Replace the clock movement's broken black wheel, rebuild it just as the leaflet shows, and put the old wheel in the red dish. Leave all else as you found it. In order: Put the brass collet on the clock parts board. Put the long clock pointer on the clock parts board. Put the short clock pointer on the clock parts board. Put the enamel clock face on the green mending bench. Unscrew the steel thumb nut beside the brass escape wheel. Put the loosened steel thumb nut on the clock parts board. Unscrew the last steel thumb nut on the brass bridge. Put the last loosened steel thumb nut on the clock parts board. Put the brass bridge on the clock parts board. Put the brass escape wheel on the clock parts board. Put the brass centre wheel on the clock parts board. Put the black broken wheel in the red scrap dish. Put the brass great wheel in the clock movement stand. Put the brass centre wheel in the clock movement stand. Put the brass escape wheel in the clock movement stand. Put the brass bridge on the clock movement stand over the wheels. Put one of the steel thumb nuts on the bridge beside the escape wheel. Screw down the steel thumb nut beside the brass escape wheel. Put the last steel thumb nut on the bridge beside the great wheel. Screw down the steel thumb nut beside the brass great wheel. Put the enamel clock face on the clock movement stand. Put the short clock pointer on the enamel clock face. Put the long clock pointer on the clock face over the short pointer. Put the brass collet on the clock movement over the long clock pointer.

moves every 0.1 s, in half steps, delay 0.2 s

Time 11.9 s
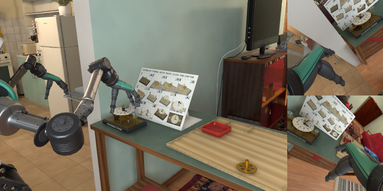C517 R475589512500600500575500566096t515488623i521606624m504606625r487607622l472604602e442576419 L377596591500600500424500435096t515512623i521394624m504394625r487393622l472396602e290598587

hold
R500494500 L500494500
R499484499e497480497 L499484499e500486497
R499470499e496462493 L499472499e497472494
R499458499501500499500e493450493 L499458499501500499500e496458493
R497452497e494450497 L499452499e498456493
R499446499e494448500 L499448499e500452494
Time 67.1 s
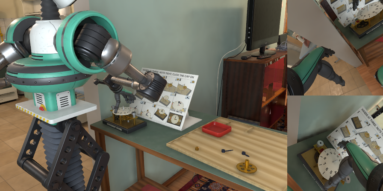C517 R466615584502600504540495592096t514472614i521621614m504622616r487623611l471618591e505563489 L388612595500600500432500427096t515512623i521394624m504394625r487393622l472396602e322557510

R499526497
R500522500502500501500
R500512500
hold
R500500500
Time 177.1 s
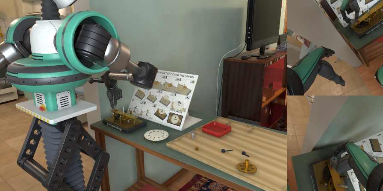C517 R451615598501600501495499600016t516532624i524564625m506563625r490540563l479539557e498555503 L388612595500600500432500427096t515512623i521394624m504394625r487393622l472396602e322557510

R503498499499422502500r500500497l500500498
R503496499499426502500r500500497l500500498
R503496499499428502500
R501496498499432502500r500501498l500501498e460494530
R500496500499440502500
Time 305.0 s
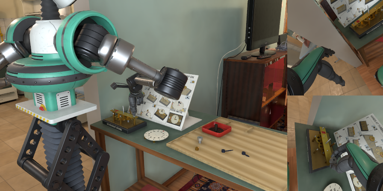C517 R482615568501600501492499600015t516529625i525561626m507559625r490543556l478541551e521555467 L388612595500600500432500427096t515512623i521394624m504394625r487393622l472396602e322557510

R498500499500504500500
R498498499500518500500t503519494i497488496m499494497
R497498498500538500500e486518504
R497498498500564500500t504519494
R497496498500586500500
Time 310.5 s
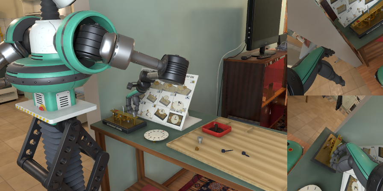C517 R482615567502600500436501577015t515532624i524561626m505564625r490540559l479540554e525545474 L387611595500600500432500427096t515512623i521394624m504394625r487393622l472396602e322557510

R500502500503598499500
R502500501501604498500r500501499l500501498
R502500501501608498500
R502500501502610497500
R502500501501604498500r499501499
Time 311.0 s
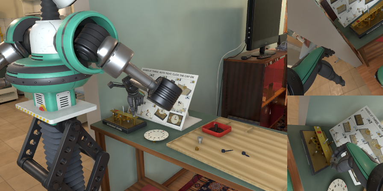C517 R482615567500600501521499598015t515532624i525561626m505564625r490541557l478541551e516563465 L387612595500600500432500427096t515512623i521394624m504394625r487393622l472396602e322557510

R501500498499584497500
R501500498499558497500t501512496i498493497m500495498
R501500498499528497500t500504499i499497499m500498499r501500500
R501500498498502499500t500499500i500501500m500501500
R502500497498480499500t500499500i500501500m500501500
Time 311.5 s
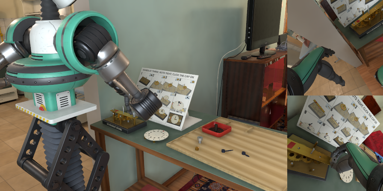C517 R482615567501600502582498557015t515532624i525561626m505564625r490542556l478542551e499575474 L387612595500600500432500427096t515512623i521394624m504394625r487393622l472396602e322557510

R502500497500460500500t500498500i500502500m500502500
R501500498499430502500t499498500i500502500m500503500e557470461
R500500500497402501500t499495500i500506500m500506500r500499502l500499501
R500500500497390501500t499492500i499509500m500507500r499499502l500499503
R498500499499390502500t500494500i499507500m501504500r499499506l501497504e564438472
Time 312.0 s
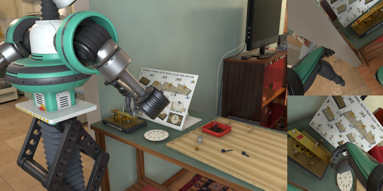C517 R482615567501600501555499583022t515528624i525565626m505567625r491542556l478542551e505573470 L387612595500600500432500427096t515512623i521394624m504394625r487393622l472396602e322557510

R498500499501396503500i499503500r500499504l501498505
R500498500500402504500
R500498500498404503500r500500502l500499503
R502496501501408503500l500500502e519456539
R501496503501406503500r500500502
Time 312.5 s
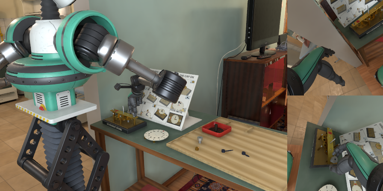C517 R482616567502600500463501593035t515522624i524572626m506572625r491540562l479539557e520557466 L388612595500600500432500427096t515512623i521394624m504394625r487393622l472396602e322557510

R501496503501402503500r500500502l500500501
R498494503500396504500r500500502l500500501
R498496503498392503500
R500496504499392502500t500504500i500494500m500496500l500501501
R498496503499392502500t500505500i500493500m500495500
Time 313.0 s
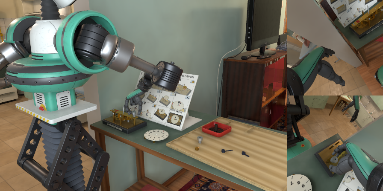C517 R483616567502600501404502527035t515522624i524572626m506572625r490540565l478538559e519551480 L388611595500600500432500427096t515512623i521394624m504394625r487393622l472396602e322557510

R499496502499390502500t500505500i500493499m500495500e434470600
R499496502497390501500t500504500i500493499m500495500
R500496504498398499500t500504500i500494500m500495500
R500496504498420499500t500504500m500500499
R501498503498454499500t500504500i500501500m500501500
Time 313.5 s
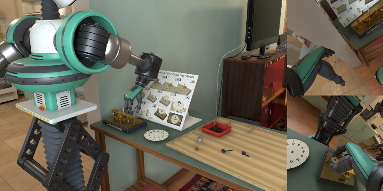C517 R482616567501600501425501433021t515528624i524563625m506566626r490540566l478539560e503546505 L388612595500600500432500427096t515512623i521394624m504394625r487393622l472396602e322557510

R502500501500498500500t500501500i499497499m500499500
R500500500502538501500t500506498i499493498m500494499r500500499l501500499
R499500497503576499500t501512496i499490497m500492497r500500497l501500497e561512454
R500500500503598499500t501514495i498490497m499491497
R500500500502606501500t502515495i498490497r500500497l501500497
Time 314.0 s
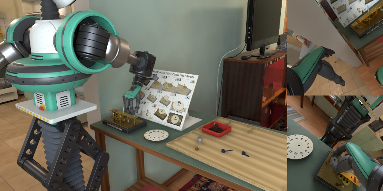C517 R482616567501600501431502428017t515531624i524561626m507565626r490540565l479539559e498545510 L388612595500600500432500427096t515512623i521394624m504394625r487393622l472396602e322557510

R499500502503610502500r500500497
R499500502503610502500m500491497l500500498e562518399
R500500500503608502500r500500497l500500498
R502500501504606500500l500500498
R500500500503606499500r500501497l500501498e526514418
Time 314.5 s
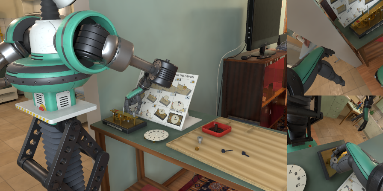C517 R482615567502600500402502519015t516532624i524560626m506564625r491540561l479539555e516550488 L387611595500600500432500427096t515512623i521394624m504394625r487393622l472396602e322557510

R499502502502604501500e500542424
R499502502504602500500e467576428
R500500500504604498500t501515495i498492497r499501499l500501498e452582443
R502500501503606499500
R502502501503606499500
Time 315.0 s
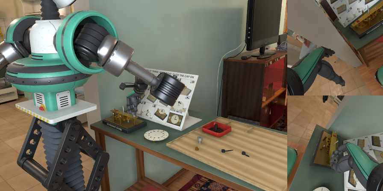C517 R482615567501600500461500592015t515532624i524560625m506564625r491541557l479540552e518560466 L388611595500600500432500427096t515512623i521394624m504394625r487393622l472396602e322557510

R503500499502606497500r500501499
R503500499502608497500
R501500498501606498500
R501500498501586498500
R501500498499562497500e459510539
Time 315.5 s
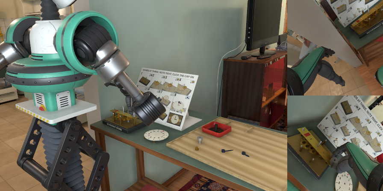C517 R482615567500600502556498583015t516532624i524561625m506564626r490542556l478541551e502576465 L387612595500600500432500427096t515512623i521394624m504394625r487393622l472396602e322557510

R502500497498534499500
hold
hold
R502500497498496499500t500511497i499492498m500493497r500501500
R502500497498492499500t500504499i499497499m500497499
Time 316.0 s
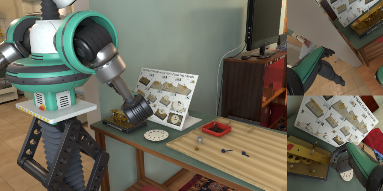C517 R482615568501600501584499555015t516532624i524561625m506564626r490542556l478541551e491580473 L387612595500600500432500427096t515512623i521394624m504394625r487393622l472396602e322557510

R502500497500478500500t500499500i500501500m500501500r500499500
R500502496500458500500r500499500e540486474
R502502497498428499500t499499500i500502500m500502500
R501502498497402501500t499498500i500502500m500503500
R501500498497390501500t499495500i499505500m500505500r500500501l500500501
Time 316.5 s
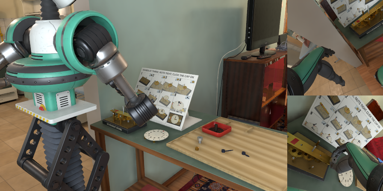C517 R482615567502600501569498572019t517530624i525564626m506565626r490542556l478541551e495579470 L387612595500600500432500427096t515512623i521394624m504394625r487393622l472396602e322557510

R498498499499390502500t499493500i499508499m500506500r500500503l500499503
R498498499498392503500i499508499r500499503
R500498500500394504500t499497500i500503499r500498507l501498505
R501496503500396504500l500500504
R502494504501398503500i500499500l500500502e528450548
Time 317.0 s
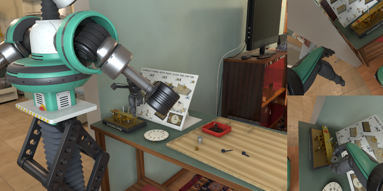C517 R482616567503600499478501598034t516523624i523573625m506572626r490541559l478540554e513567463 L388612595500600500432500427096t515512623i521394624m504394625r487393622l472396602e322557510

R502494504501396503500r500500502l500500502
R502496504500394504500r500500502
R498496503500392504500
R500496504501390503500m500498499l501500502
R500496504499390502500t500504500i500496500m500494499
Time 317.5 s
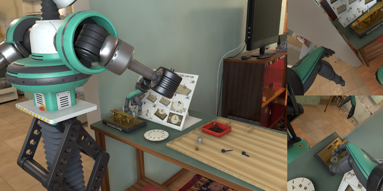C517 R483616567502600500407502538035t515522624i524572625m506572626r490540566l478539558e518556477 L388611595500600500432500427096t515512623i521394624m504394625r487393622l472396602e322557510

R498496503499390502500m500495500
R498496503499390502500t500504500i500496500m500496500
R499496502497392501500t500503500i500496500m500496500e431452590
R501496503498408499500t500503500m500495500
R502496504500434500500t500503500i500496500m500495500
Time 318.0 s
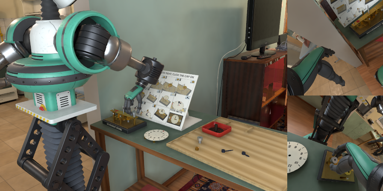C517 R482616567501600501419501441026t515526624i524568625m506566625r490540566l479539560e504550502 L388612595500600500432500427096t515512623i521394624m504394625r487393622l472396602e322557510

R501498503500476500500t500504500i500496500m500501500
R502498501500520500500i500496500m500501499e515496494
R503500499502560501500t500501500i499500500m500497499
R501500498502590501500t501506498i499497499m500492498r500501498l500500499
R500500500502604501500t502513496i499494498m499491497r500500497l500500497
